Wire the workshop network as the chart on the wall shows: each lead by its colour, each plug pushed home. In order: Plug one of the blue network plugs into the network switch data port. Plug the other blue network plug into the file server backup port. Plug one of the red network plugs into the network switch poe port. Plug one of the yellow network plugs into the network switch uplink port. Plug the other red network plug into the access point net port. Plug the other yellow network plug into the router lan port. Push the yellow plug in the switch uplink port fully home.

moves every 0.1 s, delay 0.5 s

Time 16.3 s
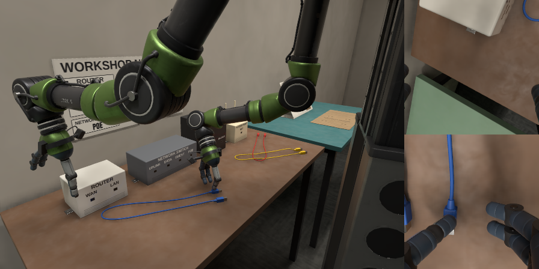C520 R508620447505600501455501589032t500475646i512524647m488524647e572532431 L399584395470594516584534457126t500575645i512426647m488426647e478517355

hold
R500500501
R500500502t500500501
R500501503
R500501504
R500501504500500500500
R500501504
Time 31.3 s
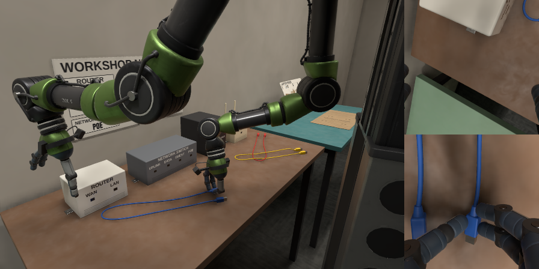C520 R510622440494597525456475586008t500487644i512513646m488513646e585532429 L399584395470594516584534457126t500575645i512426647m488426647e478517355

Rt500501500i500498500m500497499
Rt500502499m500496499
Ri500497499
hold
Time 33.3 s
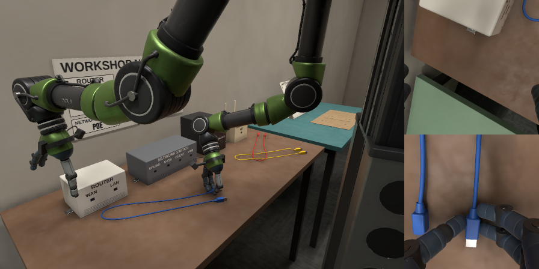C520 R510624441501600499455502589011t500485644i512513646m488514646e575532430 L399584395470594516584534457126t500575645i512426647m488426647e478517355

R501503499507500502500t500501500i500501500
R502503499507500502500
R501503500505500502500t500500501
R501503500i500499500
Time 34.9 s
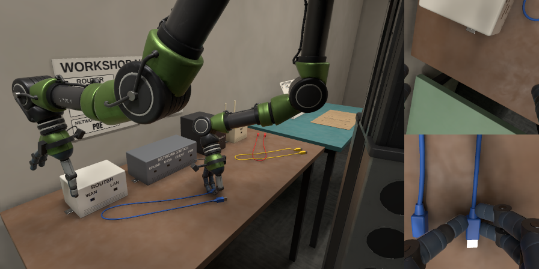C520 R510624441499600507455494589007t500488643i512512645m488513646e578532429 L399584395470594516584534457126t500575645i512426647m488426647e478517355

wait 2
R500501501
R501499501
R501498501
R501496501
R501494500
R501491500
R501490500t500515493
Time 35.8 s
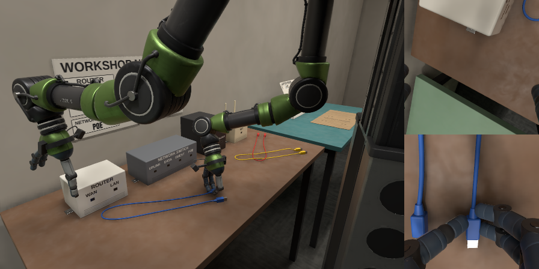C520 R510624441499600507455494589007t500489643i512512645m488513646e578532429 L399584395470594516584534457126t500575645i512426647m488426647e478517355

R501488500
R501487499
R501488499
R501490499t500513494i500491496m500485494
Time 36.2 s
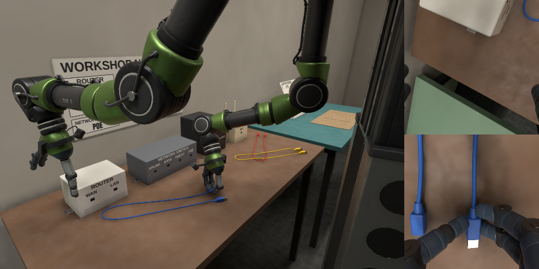C520 R510622441499600507455493589007t500489643i512512646m488514646e579532429 L399584395470594516584534457126t500575645i512426647m488426647e478517355

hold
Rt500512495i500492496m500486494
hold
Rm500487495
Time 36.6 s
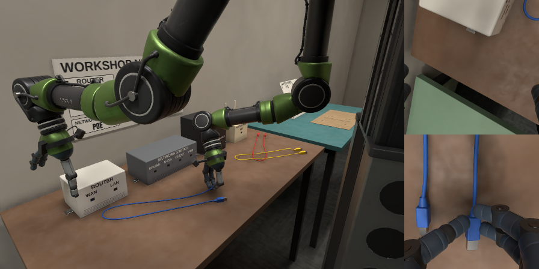C520 R510618441499600507455493589005t500490643i512510645m488514646e580532428 L399584395470594516584534457126t500575645i512426647m488426647e478517355

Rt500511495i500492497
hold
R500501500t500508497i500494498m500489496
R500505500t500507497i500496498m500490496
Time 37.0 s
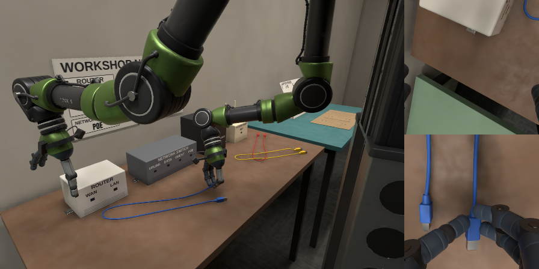C520 R510617441499600507455493589005t500490643i512510645m488514647e581532428 L399584395470594516584534457126t500575645i512426647m488426647e478517355

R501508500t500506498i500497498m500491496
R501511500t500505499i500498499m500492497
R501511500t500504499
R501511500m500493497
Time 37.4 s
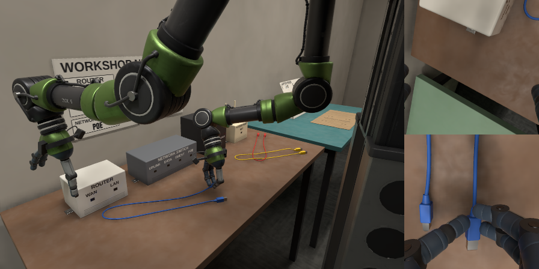C520 R510617441499600507455493589005t500490643i512510645m488515647e581532428 L399584395470594516584534457126t500575645i512426647m488426647e478517355

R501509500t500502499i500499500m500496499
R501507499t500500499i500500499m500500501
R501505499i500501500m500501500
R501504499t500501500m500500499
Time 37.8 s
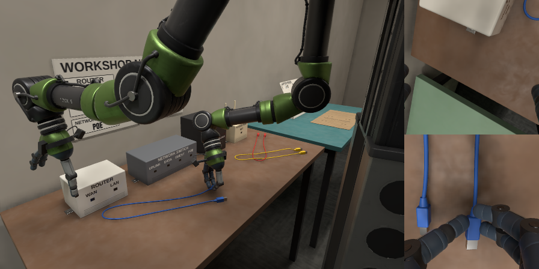C520 R510621441499600507455493589006t500489644i512510645m488515647e580532429 L399584395470594516584534457126t500575645i512426647m488426647e478517355

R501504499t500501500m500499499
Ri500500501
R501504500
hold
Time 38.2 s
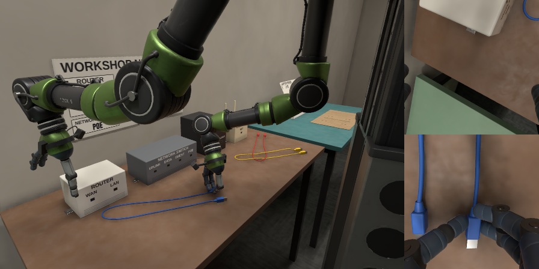C520 R510623441499600507455493589008t500488644i512510644m488516647e579532429 L399584395470594516584534457126t500575645i512426647m488426647e478517355

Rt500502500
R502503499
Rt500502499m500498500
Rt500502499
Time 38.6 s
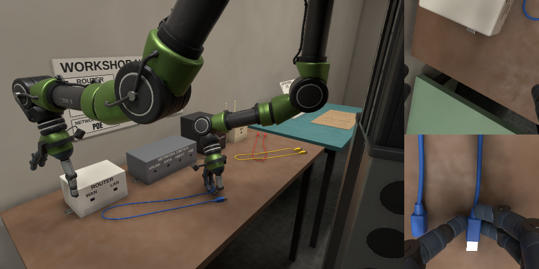C520 R510624441499600507455493589008t500488644i512510644m488516647e578532429 L399584395470594516584534457126t500575645i512426647m488426647e478517355

Rt500502499
hold
Rt500503499
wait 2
R502502500
R502501500m500498499
Rt500503499i500500502
R502500500
Rm500497499
hold
Rt500504499
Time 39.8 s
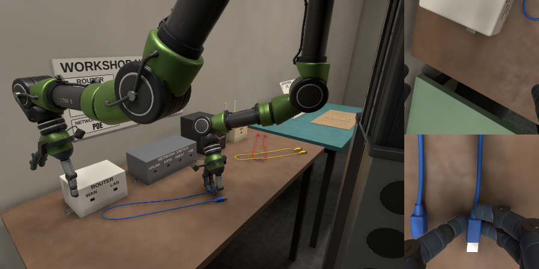C520 R510624441499600507455493589008t500488644i512510644m488515647e578532429 L399584395470594516584534457126t500575645i512426647m488426647e478517355

hold
Ri500501500
hold
R501500500500500500500
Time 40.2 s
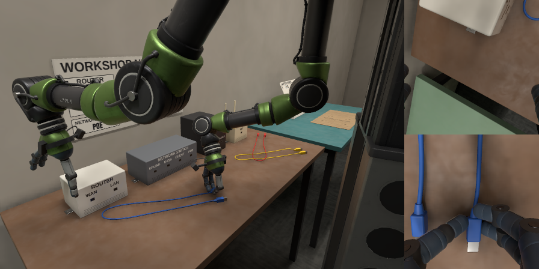C520 R510623441499600507455493589008t500488644i512510645m488516647e579532429 L399584395470594516584534457126t500575645i512426647m488426647e478517355

Rm500496499
hold
hold
Rt500499499i500504501m500500499
Rt500498498i500505500m500501498
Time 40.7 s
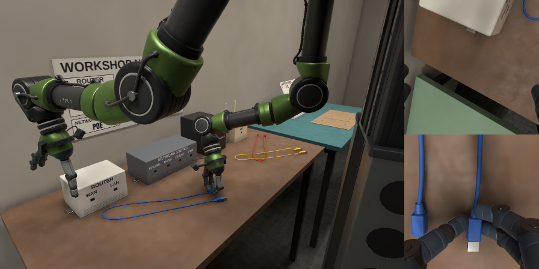C520 R510623441499600507455493589007t500489644i512511645m488516647e579532429 L399584395470594516584534457126t500575645i512426647m488426647e478517355

R501501500t500497498i500505500
Rt500498499m500501499
R501500500t500498501i500500499m500502501
R501499500t500498502i500500501
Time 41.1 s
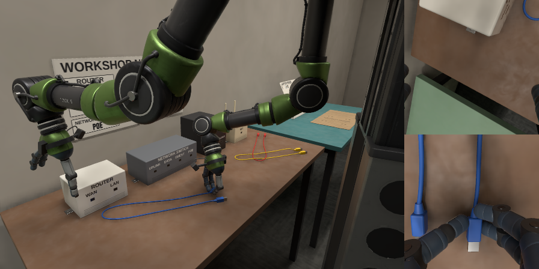C520 R510623441499600507455493589008t500488644i512512645m488516647e579532429 L399584395470594516584534457126t500575645i512426647m488426647e478517355

R501497500t500497502i500501501
R501494499t500497502i500502501
R501492498502501500500t500497501
R503491496505504502500t500498501
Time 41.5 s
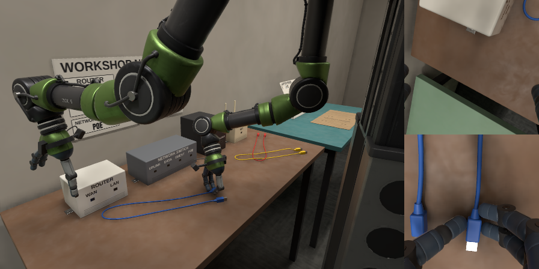C520 R510624441499600507455493589014t500486642i512516645m488517645e578532429 L399584395470594516584534457126t500575645i512426647m488426647e478517355

R504491494508507503500
R506492493510508505500t500503499i500498499m500497499
R507494492511509505500t500505498i500497499m500496499
R506497492511508505500
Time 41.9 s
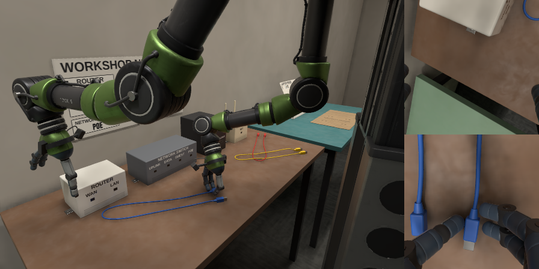C520 R510623441499600507455493589018t500482645i512517646m488519646e579532429 L399584395470594516584534457126t500575645i512426647m488426647e478517355

R505499492510507505500t500498501i500502501m500501501
R503501493508505504500t500499501i500500501m500499500
R503501495505502503500t500498502i500501501m500500501
R502501497t500500501m500499500
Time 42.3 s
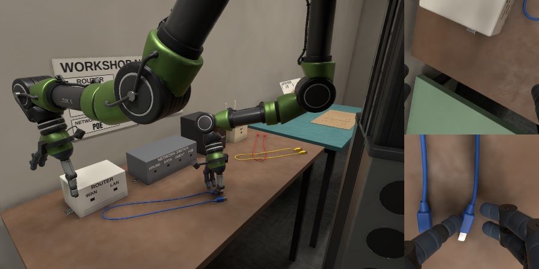C520 R511620439496598518463482591015t500484644i512516645m488516646e586532428 L399584395470594516584534457126t500575645i512426647m488426647e478517355

R502500499501500501500i500499500
R501500499t500502499m500498499
Rt500501500m500499500
hold
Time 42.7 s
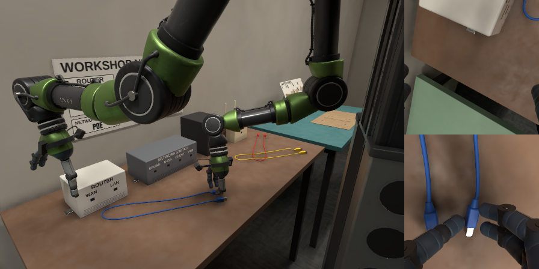C520 R512620437493596527470472591015t500483645i512516646m488516646e591531429 L399584395470594516584534457126t500575645i512426647m488426647e478517355

hold
R500500500500502500500
R500500500500506500500
R500500500500509500500
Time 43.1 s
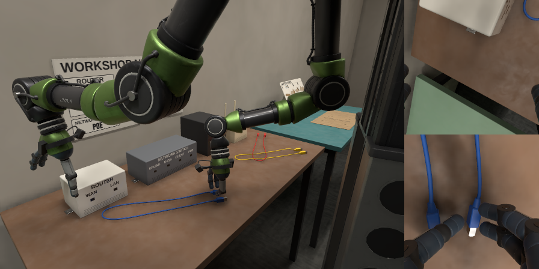C520 R512620437493596529470470591014t500484645i512515646m488514646e592531429 L399584395470594516584534457126t500575645i512426647m488426647e478517355

R501500499500512500500
R500500499500513500500
R500500499500514500500
R500500500500513499500
R500501500500512500500
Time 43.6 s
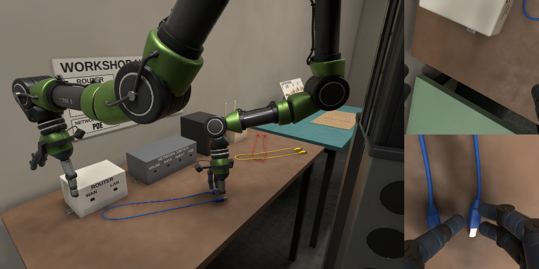C520 R512620437494596529474471592014t500484645i512515646m488515646e591531429 L399584395470594516584534457126t500575645i512426647m488426647e478517355

R500501500500508500500
R501502499
R501503499
R501503499
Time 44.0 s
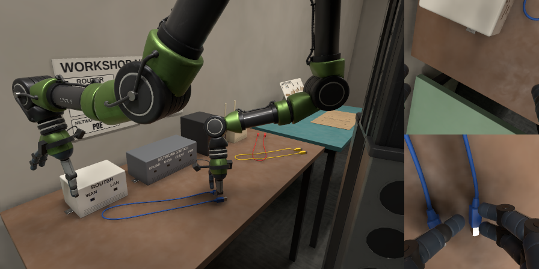C520 R512620437500596529490471595014t500484645i512515646m488515646e591531429 L399584395470594516584534457126t500575645i512426647m488426647e478517355

R501503501
R501502502501500500500
R500503503502500500500m500501500
R500503504503500500500i500500501
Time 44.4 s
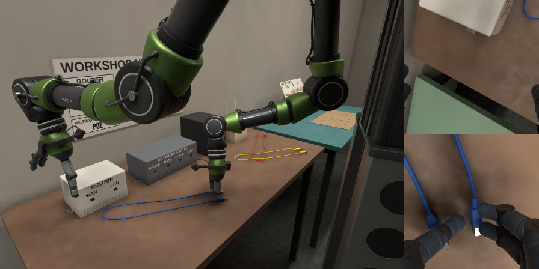C520 R512621437501596529495471595014t500484645i512515646m488515646e591531429 L399584395470594516584534457126t500575645i512426647m488426647e478517355

R500503504i500499501
R501503504
R501502504
R501502504i500498500m500499501
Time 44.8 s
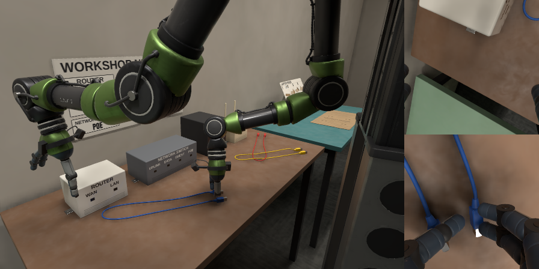C520 R512621437501595530495470595014t500484645i512515646m488515646e590531429 L399584395470594516584534457126t500575645i512426647m488426647e478517355

R501501504498500500500i500498500
R501501504495500500500m500498500
R501501504492500500500i500497499m500498500
R501502504491500500500
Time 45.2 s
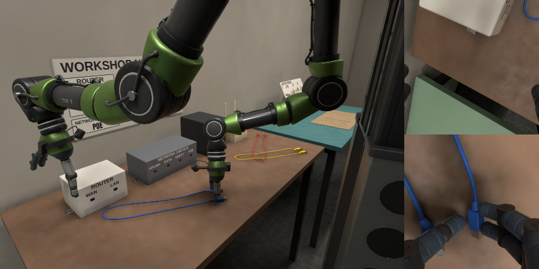C520 R512622439501595532495468595015t500484645i512516647m488516646e590531429 L399584395470594516584534457126t500575645i512426647m488426647e478517355

R501501503493500500500
R500501502
R501500500498500500500m500499499
R501500500
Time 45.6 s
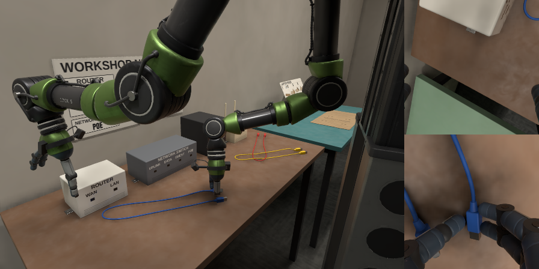C520 R512622440501596528495472596014t500484645i512516647m488516647e589531428 L399584395470594516584534457126t500575645i512426647m488426647e478517355

hold
hold
R501501501497500500500
R500501501494500500500
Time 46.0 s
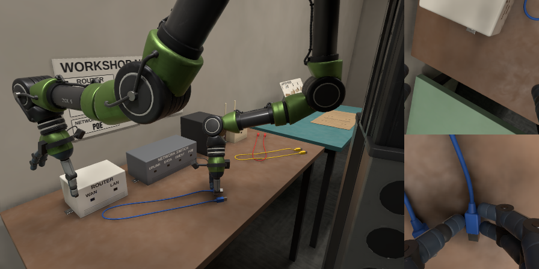C520 R512623441501597522495478597014t500484645i512515647m488515647e588531427 L399584395470594516584534457126t500575645i512426647m488426647e478517355

R501502502492500499500
R501502502491500499500t500501499i500498499m500498499
R501502502492500499500t500504499i500496499m500496499
R501503502492500500500t500504499
R500503502494500500500m500497499
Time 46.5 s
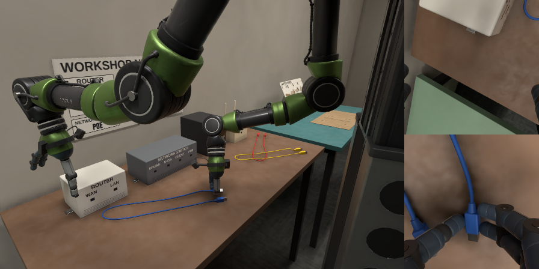C520 R512623441501598521495479598014t500484645i512515647m488515647e588531427 L399584395470594516584534457126t500575645i512426647m488426647e478517355

R500503502495500500500
hold
R500504501
hold
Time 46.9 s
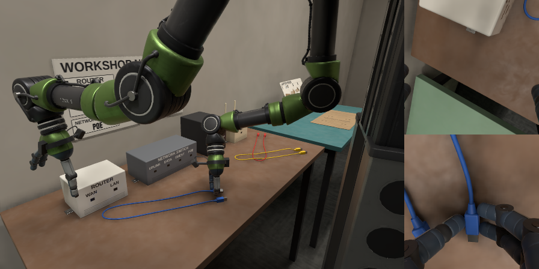C520 R512623441502599511495489599012t500485645i512514646m488514646e585532427 L399584395470594516584534457126t500575645i512426647m488426647e478517355

hold
hold
Rt500503499i500495498m500496498
R500502501t500506498i500493497m500494498
